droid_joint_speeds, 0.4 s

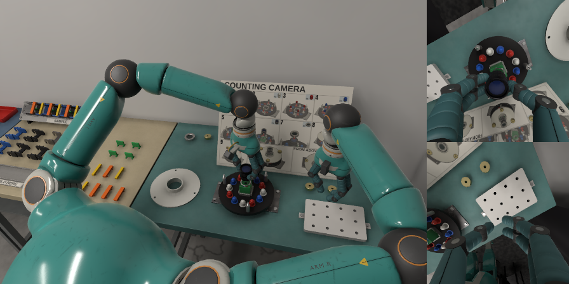R joints 121 85 -75 100 -74 97 -36, 513 -300 136, 0 0 -100, -18 -98 0, 13, tips 0 -15 146, 12 15 146, -12 15 147. L joints 156 29 -111 81 -46 72 150, 482 -73 127, 0 0 -100, 13 99 0, 29, tips 0 23 145, 12 -23 147, -12 -23 147. Torso joints 359. Base. Camera -59 -406 789, 59 48 -65, 57 -82 -9

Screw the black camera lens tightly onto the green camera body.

[0.00, 0.00, 0.00, 0.00, 0.00, 0.00, 0.00, 0.89, 0.000, 0.000, 0.000, 0.000, 0.000, 0.000, 0.000, 0.000, 0.000, -0.03, 0.01, -0.03, 0.07, -0.04, -0.08, 0.03, 0.88, 0.000, 0.000, 0.000, 0.000, 0.000, 0.000, 0.000, 0.000, 0.000, 0.000, 0.000, 0.000, 0.000]
